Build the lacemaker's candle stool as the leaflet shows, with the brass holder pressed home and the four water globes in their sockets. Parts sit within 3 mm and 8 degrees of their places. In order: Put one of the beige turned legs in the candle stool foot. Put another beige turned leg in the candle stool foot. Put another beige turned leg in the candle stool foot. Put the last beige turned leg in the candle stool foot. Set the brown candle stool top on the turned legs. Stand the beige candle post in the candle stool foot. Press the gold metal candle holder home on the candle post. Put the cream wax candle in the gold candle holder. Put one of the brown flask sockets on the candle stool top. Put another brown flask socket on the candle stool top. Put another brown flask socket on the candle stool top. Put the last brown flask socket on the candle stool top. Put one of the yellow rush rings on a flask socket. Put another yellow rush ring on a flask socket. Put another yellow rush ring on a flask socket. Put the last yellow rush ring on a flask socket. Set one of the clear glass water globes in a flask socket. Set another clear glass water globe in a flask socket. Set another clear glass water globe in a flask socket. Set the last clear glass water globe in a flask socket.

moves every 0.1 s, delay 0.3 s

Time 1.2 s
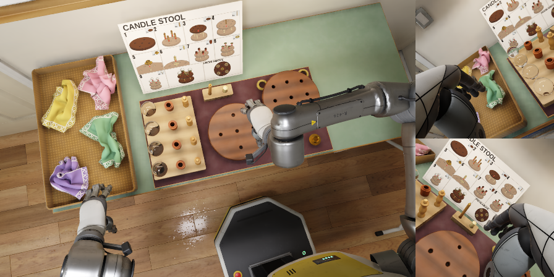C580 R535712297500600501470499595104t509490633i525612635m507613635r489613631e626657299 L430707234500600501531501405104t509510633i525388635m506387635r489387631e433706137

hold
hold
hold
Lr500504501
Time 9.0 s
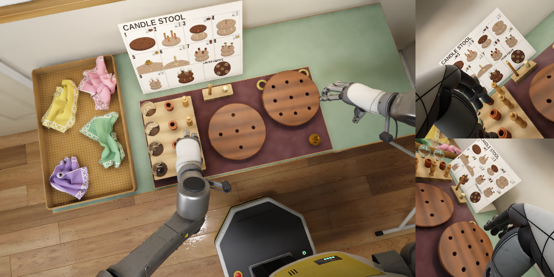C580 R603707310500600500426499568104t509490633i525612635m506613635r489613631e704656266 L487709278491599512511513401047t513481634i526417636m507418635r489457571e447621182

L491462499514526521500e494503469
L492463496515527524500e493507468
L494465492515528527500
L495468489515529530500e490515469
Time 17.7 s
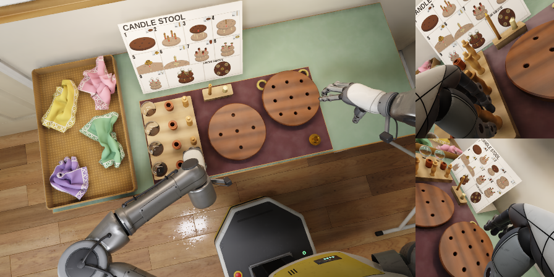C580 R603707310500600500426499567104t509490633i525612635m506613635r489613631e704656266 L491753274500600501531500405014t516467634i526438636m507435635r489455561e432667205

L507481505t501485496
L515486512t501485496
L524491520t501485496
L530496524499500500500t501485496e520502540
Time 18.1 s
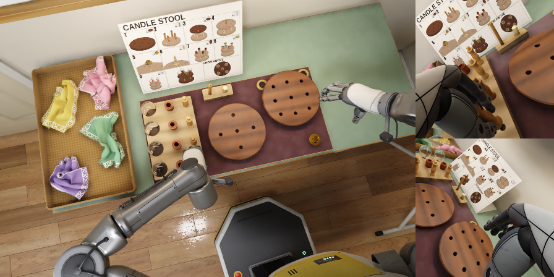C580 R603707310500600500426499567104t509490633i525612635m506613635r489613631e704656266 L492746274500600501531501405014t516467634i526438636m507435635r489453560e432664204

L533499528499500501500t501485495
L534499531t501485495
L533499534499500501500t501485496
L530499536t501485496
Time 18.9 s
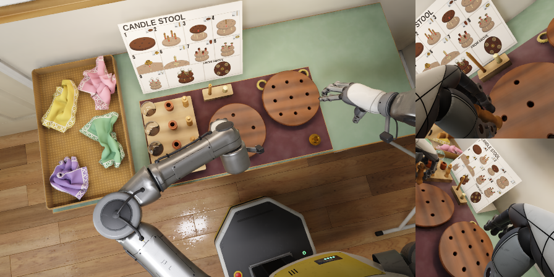C580 R603707310500600500426500567104t509490633i525612635m506613635r489613631e704656266 L515744298499600497531498405014t516467634i526439636m507435635r489453560e449666233

L511502527t501485496
L509501523500500501500t501485496i498508498
L507502518t501485496
L506504513t501485496m499507497
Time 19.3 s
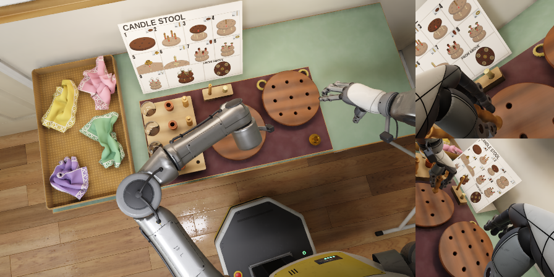C580 R603707310500600500426499567104t509490633i525612635m506613635r489613631e704656266 L522745313498600494531495405014t516467634i526439636m507435635r489453560e460668243

L503505508t501485496i498508497
L501504503t501485496
L500502500t501485496
Lt501485496
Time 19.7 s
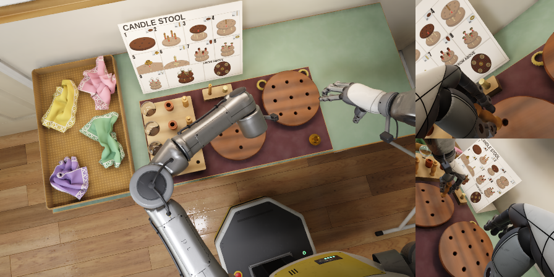C580 R603707310499600500426499567104t509490633i525612635m506613635r489613631e704656266 L525747320497600494531495405014t516467634i526438636m507435635r489453560e467670248

Lt501485496
Lt501485496
L499500499t501485496
L499501499500500499500t501485496
L499503499501500498500t501485495
L499505500501500498500t501485495
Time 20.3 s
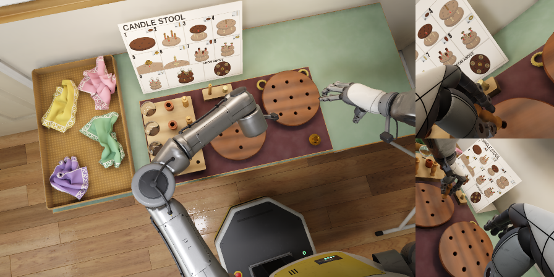C580 R603707310499600500426499567104t509490633i525612635m506613635r489613631e704656266 L526748321497600494531495405014t516467634i526439636m506435635r489453560e467671249

L499505500501500498500t501485496
L499505500t501485496
L500504499t501485496
L500504499t501485496
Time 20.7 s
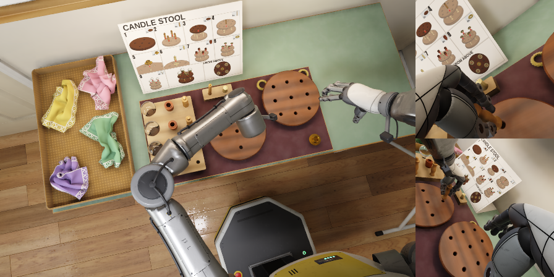C580 R603707310499600500426499567104t509490633i525612635m506613635r489613631e704656266 L526749321499600495531495405014t516467634i526438636m506435635r489453560e467673249

L500503499t501485496
L499503499t500485496
L499504499t500485496
L499504499t500485496
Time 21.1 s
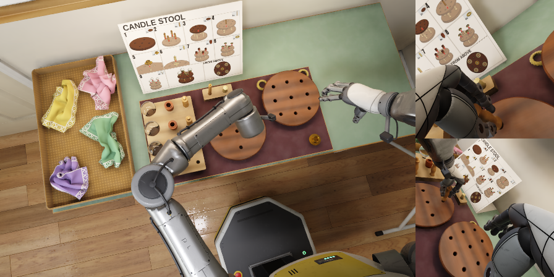C580 R603707310499600500426499567104t509490633i525612635m506613635r489613631e704656266 L526752321500600495531496405014t516467634i526438636m506435635r489453560e467674249

L499504499t500485495
L499503499t500485495
L499503499t500485496
L499502499t500485496
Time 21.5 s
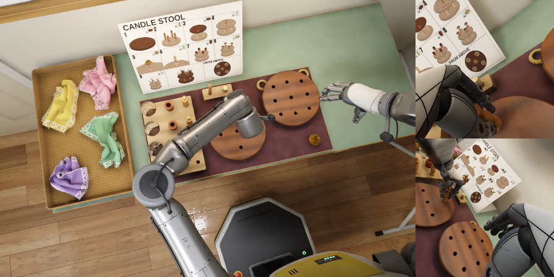C580 R603707310499600500426499567104t509490633i525612635m506613635r489613631e704656266 L526754322500600495531495405014t516467634i526438636m506435635r489453560e467675249

Lt500485496
Lt500485495
Lt500485495
Lt500486496
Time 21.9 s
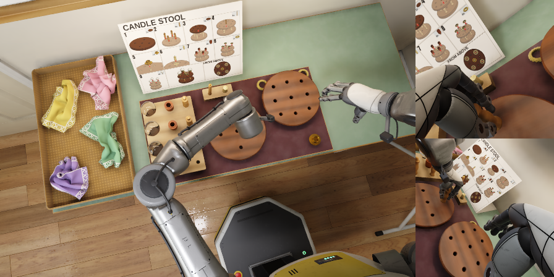C580 R603707310499600500426499567104t509490633i525612635m506613635r489613631e704656266 L526755322500600495531495405014t516467634i526439636m506435635r489453560e467676249

Lt500493499i499504499m500503499
Lt500500501i500499500m500499500
Lt500501500
Li500499500m500499500
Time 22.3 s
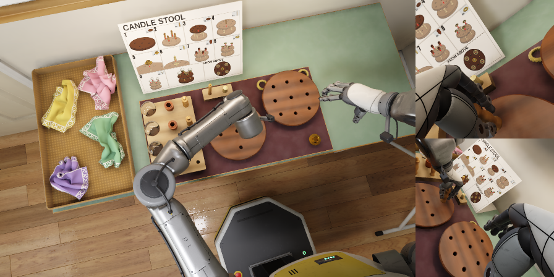C580 R603707310499600500426499567104t509490633i525612635m506613635r489613631e704656266 L526755322500600495531496405014t516467634i526439636m506435635r489453560e467676249

Lt500500499i500499500m500499500
Lt500501500i500498500m500498500
L500499498t499505500i500495500m500495500r500501501
Lt499507500i499489500m500492500r500502505
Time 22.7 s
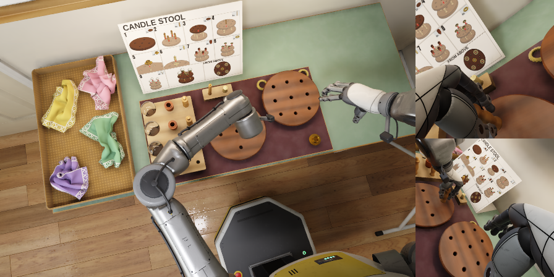C580 R603707310499600500426499567104t509490633i525612635m506613635r489613631e704656266 L525755322500600495531496405018t515469634i526437636m506433635r489453560e467676249

Lt499509500i499486499m500490500r500503507
Lt498510500i500487499m500490500r500502507
Lt499507500i500491500m500493500r500501505
Lt500503500i500496500r500500504
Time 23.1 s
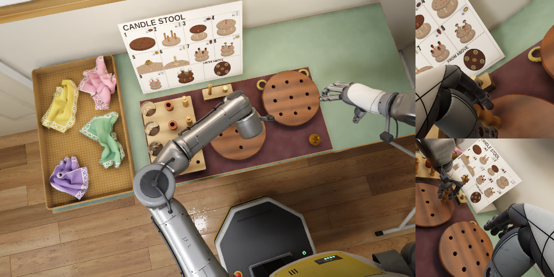C580 R603707310499600500426499567104t509490633i525612635m506613635r489613631e704656266 L526755322500600495531496405031t514475634i526428636m506426635r489455564e467676249

Lt500499500
hold
hold
hold
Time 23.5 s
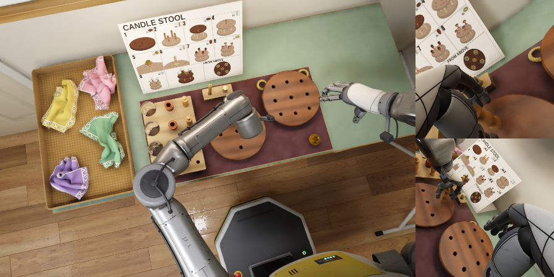C580 R603707310499600500426499567104t509490633i525612635m506613635r489613631e704656266 L526755322500600495531496405049t513483634i526418636m506418635r489456571e467676249

L499498499
L499495499
L499488499
L500482499
L500475498
L500468498
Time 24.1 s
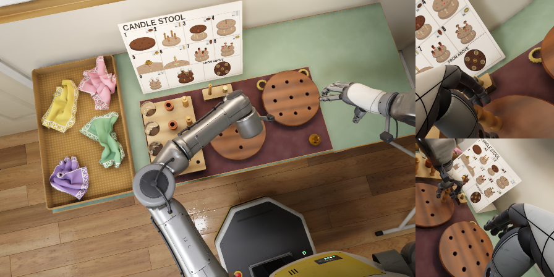C580 R603707310499600500426499567104t509490633i525612635m506613635r489613631e704656266 L525754322500600495531496405047t513481634i526418635m506418635r489456571e467676249

L496462496
L490459492
L480467485
L469481478501500500500
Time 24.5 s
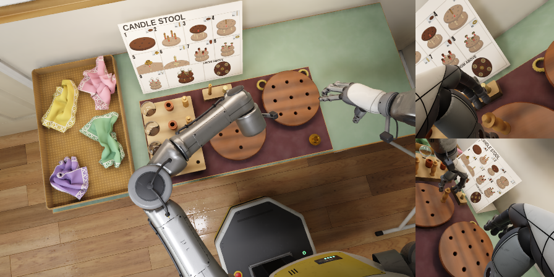C580 R603707310499600500426499567104t509490633i525612635m506613635r489613631e704656266 L526743321500600496531496405047t513481634i526418635m506418635r489456571e466670248

L461494473
L459499471501500500500
L459500471501500500500
L460500471501500500500
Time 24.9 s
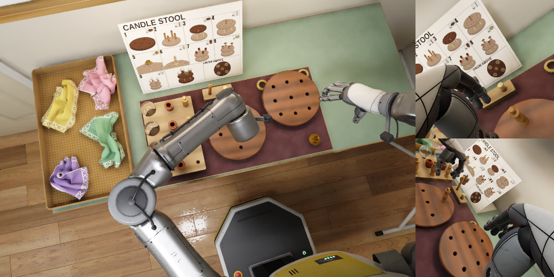C580 R603707310499600500426499567104t509490633i525612635m506613635r489613631e704656266 L516732315500600497531497405047t513481634i526418635m506418635r489456571e458662241

L460500471501500500500
L461501472
L467510476501500500500
L477522482
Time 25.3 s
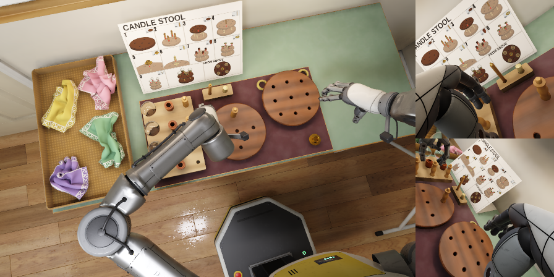C580 R603707310499600500426499567104t509490633i525612635m506613635r489613631e704656266 L499732303500600499531499405047t513481634i526418635m506418635r489456571e444660226

L487531489
L494532496
L499529498
L500525498
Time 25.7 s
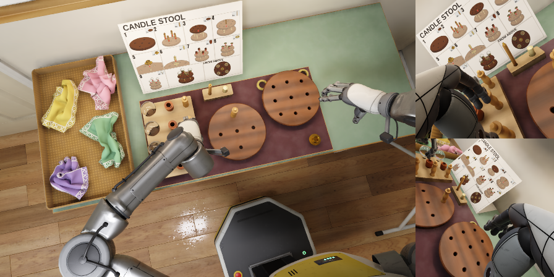C580 R603707310499600500426499567104t509490633i525612635m506613635r489613631e704656266 L487738294500600501531501405047t513481634i526418635m506418635r489456571e435661212

L500520498
L500515499
L500511500
L500507500
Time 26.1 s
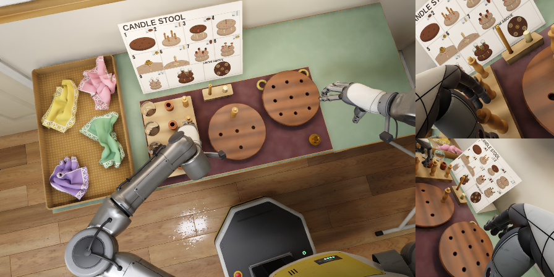C580 R603707310500600500426499567104t509490633i525612635m506613635r489613631e704656266 L486750294500600500531500405047t513481634i526418635m506418635r489456571e435668212

L501503499
hold
hold
Lt500499500m500501500
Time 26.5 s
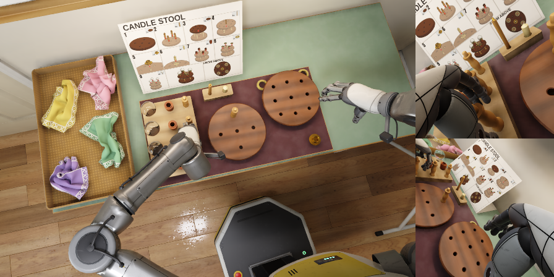C580 R603707310500600500426499567104t509490633i525612635m506613635r489613631e704656266 L486755294500600500531500405047t513481634i526418635m506418635r489456571e435671213

Lt501495500i500504500m500504500
L501499499t501494500i500505500m500505500
Lt501495500i500505500m500505500
Lt501495500i500505500m500505500
Lt501496500i500505500m500505500
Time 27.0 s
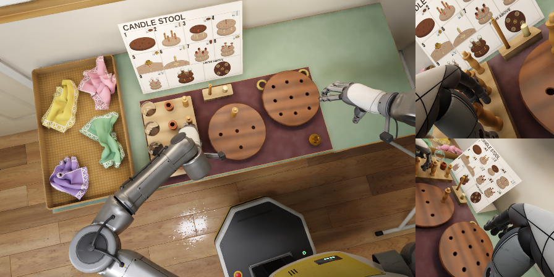C580 R603707310500600500426499567104t509490633i525612635m506613635r489613631e704656266 L486755294500600500531500405042t514478634i526420635m506420635r489456571e435671213

Lt501495500i500505500m500505500
Lt501495500i500505500m500505500
Lt501495500i500505500m500505500
Lt501496500i500505500m500505500
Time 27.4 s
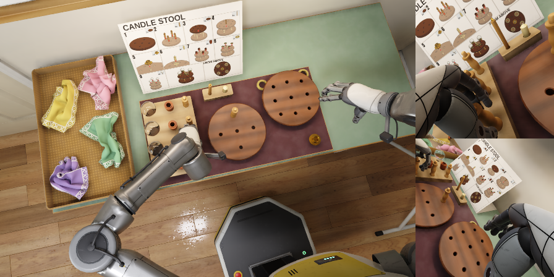C580 R603707310499600500426499567104t509490633i525612635m506613635r489613631e704656266 L487755294500600500531500405030t515473634i526426635m506427635r489456571e435671213

Lt501495500i500505500m501505500
Lt500500499i500505500m501501500
Li500506500
Lt501495499i500501499m500503499
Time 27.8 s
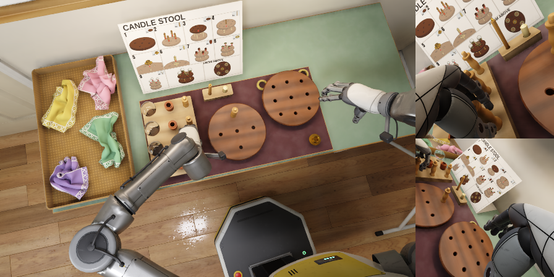C580 R603707310500600500426499567104t509490633i525612635m506613635r489613631e704656266 L487755294500600500531500405019t516468634i526432636m506432636r489456571e435671213

Lt501488498i499502499m499506498r500500498
Lt502486497i499502498r500500497
Lt501488497i499504498r500500497
L500499499t501489497i499505498m500507497r500500497
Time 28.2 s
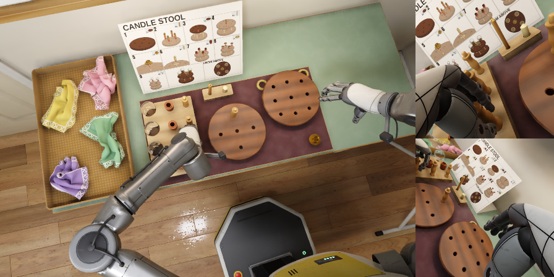C580 R603707310500600500426499567104t509490633i525612635m506613635r489613631e704656266 L487755294500600500531500405017t516468634i526436636m507434636r489456571e435671213

Lt501489497r500500497
Lt501489497r500500497
Lt501488497r500500497
Lt501488497r500499497
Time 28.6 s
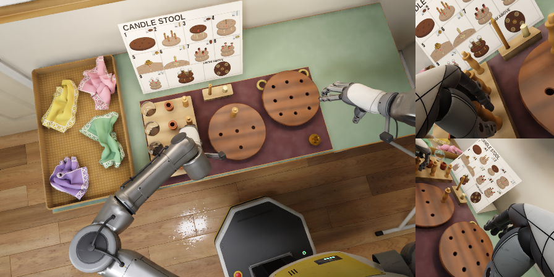C580 R603707310500600500426499567104t509490633i525612635m506613635r489613631e704656266 L487755294500600500531500405015t516466634i526435635m507434636r489456567e435671213

L500497499t501488497r500499497
L500494499t501487497i499505499m500508497
L500490500t501487497r500499498
L501486500t501487496
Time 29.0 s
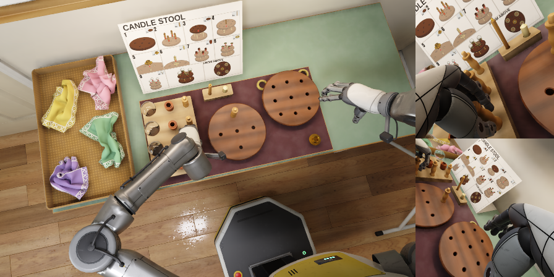C580 R603707310499600500426499567104t509490633i525612635m506613635r489613631e704656266 L487755294500600500531500405015t516466634i526436635m507434636r489456563e435671213

L502481500t501487496i499506498r499498499
L505478501t501486496
L515482503t501486496m499509496
L526489506t501486496
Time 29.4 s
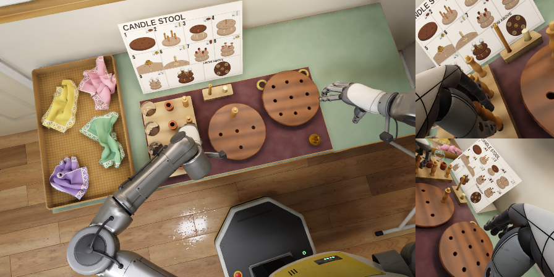C580 R603707310500600500426499567104t509490633i525612635m506613635r489613631e704656266 L487750294500600500531500405015t516465634i526435635m507433636r489454561e435669213

L535496507t501486495
L541499508t500486495e522504534
L545500509501500501500t500486495
L548500510t500486496
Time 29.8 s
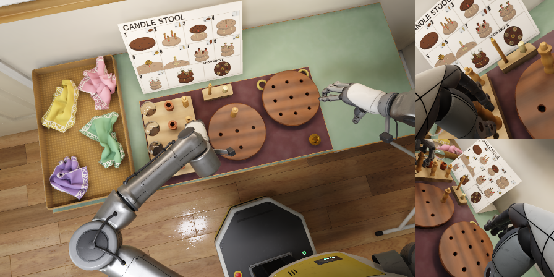C580 R603707310500600500426499567104t509490633i525612635m506613635r489613631e704656266 L495744296500600500531501405014t516465634i526436635m507434636r488453560e437667217

L549501510501500501500t500486496
L548501509502500501500t500486496
L546500508t500486496
L542500508502500500500t500486496
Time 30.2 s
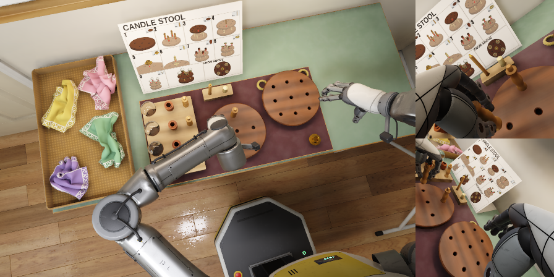C580 R603707310500600500426500567104t509490633i525612635m506613635r489613631e704656266 L514745301499600501531501405014t516466634i526436635m507434636r488453560e448669231

L537500507502500501500t500486496
L532500506t500486496
L528501505t500486496
L524502504501501500500t500486496
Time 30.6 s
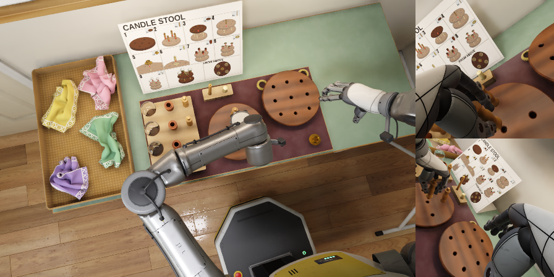C580 R603707310500600500426500567104t509490633i525612635m506613635r489613631e704656266 L532745305498600503531504405014t516466634i526436635m507434636r488453560e462672245

L517505502t500486496
L510508501501500500500t500486496
L504508500t500486496
L501505499t499486496
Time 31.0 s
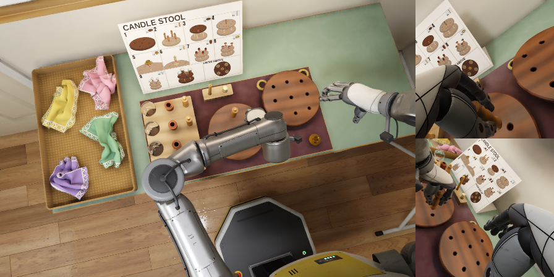C580 R603707310500600500426499567104t509490633i525612635m506613635r489613631e704656266 L544746308497600504531505405014t516466634i526436635m507434636r488453560e473673252

L499502499t499486496
Lt499486496
Lt499486496
Lt499486496
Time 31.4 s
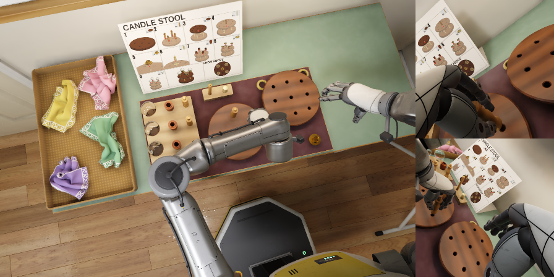C580 R603707310499600500426499567104t509490633i525612635m506613635r489613631e704656266 L546749308497600505531506405014t516466634i526436635m507434636r488453560e476675254

L500500498t499486496
L499503499500500499500t499486496
L498505499500500498500t499486496
L498505499t499486496
L499504499500500499500t499486496
L500504499t499486496
